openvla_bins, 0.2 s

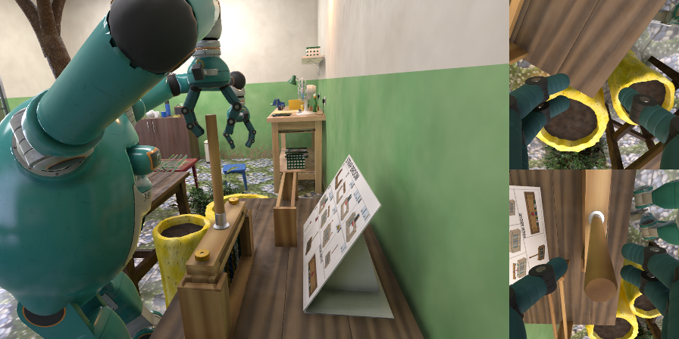R -89 -90 653, 6 96 28, -100 4 8, 49, tips 0 -34 145, 12 33 146, -12 33 146. L -55 -99 1153, 6 96 27, -93 15 -34, 45, tips 0 32 145, 12 -30 147, -12 -31 147. Base. Camera 504, -6 -96 -28

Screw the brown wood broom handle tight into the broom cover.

128 128 129 124 64 109 101 128 128 128 128 128 128 128 128 128 128 128 128 128 128 128 92 128 128 128 128 128 128 128 128 128 128 128 128
